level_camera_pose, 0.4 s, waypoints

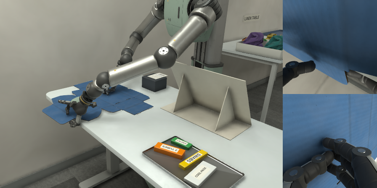R -202 594 1451, -50 74 -45, -55 -67 -49, 0, tips 0 -2 143, 23 -2 145, 0 9 150, -23 -2 145. L -351 617 1145, -63 76 19, 42 54 -73, 40, tips 0 30 129, 23 -99 132, 0 -28 130, -23 -101 131. Base. Camera 1361, 1 38 92, 100 -2 0
R449648613450574455445433451000t500500500i500500500m500500500r500500500 L412654536437576519542554427040t500500500i500500500m500500500r500500500 B500500500

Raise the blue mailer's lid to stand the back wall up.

R449650613450575456444433450000i500499500m500489496 L410654538437576519543554427040i500496496r500498498
